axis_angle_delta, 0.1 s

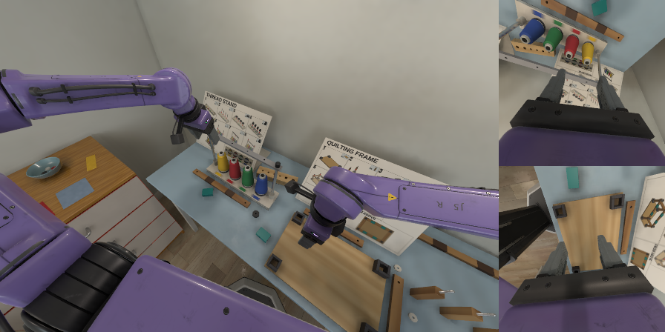R 320 -79 1032, 0 0 -100, 97 -26 0, 58. L 495 305 1121, 34 -3 -94, 9 100 0, 60. Base. Camera 123 27 1492, 61 20 -77, 32 -95 0

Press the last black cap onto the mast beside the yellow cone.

right position: 0.0 -0.2 0.0
left position: -0.8 -0.6 0.2; rotation: 0.73 0.66 -0.17 0.1
